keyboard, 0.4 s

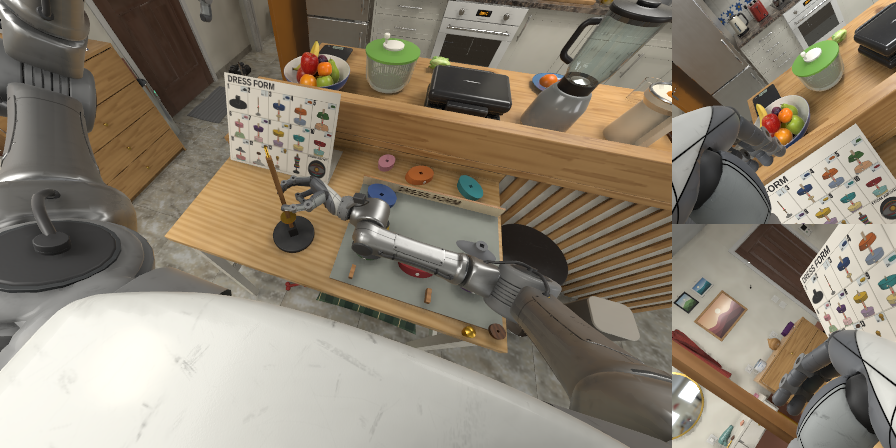R -132 460 355, -96 -1 -29, -29 -1 96, 40, tips 14 22 133, 24 78 135, 6 79 135, -10 41 63. L -184 133 532, 0 100 0, -31 0 -95, 104, tips 9 10 133, 25 -112 135, 7 -113 135, -11 -113 131. Base. Camera 657, 0 86 52, 100 0 0

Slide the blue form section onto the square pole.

R> d19 w6
